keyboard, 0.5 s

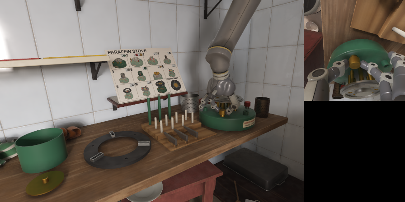R 312 257 742, 22 92 32, -67 -9 73, 25, tips 0 -24 175, 30 95 176, 0 24 178, -30 101 174. Base. Camera 355, -2 25 97, 100 6 0

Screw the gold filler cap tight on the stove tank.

> z12 thumb 0 -19 5 index 0 7 -4 middle 0 27 8 ring 0 6 -3
